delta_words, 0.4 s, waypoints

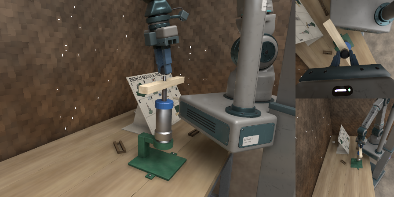R 52 58 619, 16 98 9, 50 0 -86, 27. Base. Camera 390, 0 24 97, 100 0 0

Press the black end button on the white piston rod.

R down 10 tipaway 0 close 27 B500500500
